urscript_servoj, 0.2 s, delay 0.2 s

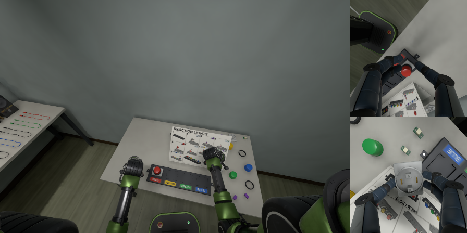R joints 1 -7 94 -40 -76 -118, 416 -309 114, -15 -9 -98, -48 88 0, 53, tips 0 -34 145, 12 36 147, -12 36 146. L joints -10 -19 116 -23 -64 -142, 400 205 179, 0 0 -100, 92 40 0, 25, tips 0 21 145, 12 -20 147, -12 -21 147. Torso joints 841. Base. Camera 110 -5 1024, 66 -4 -75, -6 -100 0
servoj([0.0190, -0.1164, 1.6458, -0.7020, -1.3311, -2.0508]) # right
rq_move(149) # right
set_thumb([0.000, -0.034, 0.145]) # right
set_index([0.012, 0.036, 0.147]) # right
set_middle([-0.012, 0.036, 0.146]) # right
servoj([-0.1734, -0.3304, 2.0294, -0.4084, -1.1227, -2.4868]) # left
rq_move(205) # left
set_thumb([0.000, 0.021, 0.145]) # left
set_index([0.012, -0.020, 0.147]) # left
set_middle([-0.012, -0.021, 0.147]) # left
set_torso([0.841])
set_base([0.000, 0.000, 0.0000])

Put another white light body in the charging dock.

servoj([-0.4085, -0.1183, 1.6457, -0.6837, -1.3667, -2.0178]) # right
rq_move(179) # right
set_thumb([0.000, -0.021, 0.142]) # right
set_index([0.012, 0.021, 0.144]) # right
set_middle([-0.012, 0.025, 0.145]) # right
servoj([-0.1726, -0.3302, 2.0294, -0.4072, -1.1223, -2.4874]) # left
rq_move(206) # left
set_thumb([0.000, 0.022, 0.146]) # left
